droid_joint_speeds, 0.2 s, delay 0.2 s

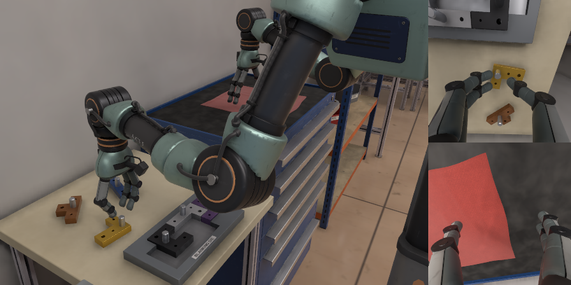R joints 27 0 88 0 -115 -90, 544 -237 1033, 0 0 -100, 0 100 0, 126, tips 0 -75 146, 12 74 147, -12 74 147. L joints 5 20 96 20 -100 -78, 443 347 930, 0 1 -100, -17 98 1, 23, tips 0 21 146, 12 -19 147, -12 -20 146. Torso joints 885. Base. Camera -161 718 1416, 60 -68 -43, -74 -67 2

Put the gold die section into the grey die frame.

[0.00, 0.00, 0.00, 0.00, 0.00, 0.00, 0.00, 0.000, 0.000, 0.000, 0.000, 0.000, 0.000, 0.000, 0.000, 0.000, -0.02, -0.08, -0.22, -0.09, 0.22, -0.08, 0.89, 0.000, -0.030, 0.000, 0.000, 0.024, 0.000, 0.000, 0.024, 0.000, 0.000, 0.000, 0.000, 0.00]
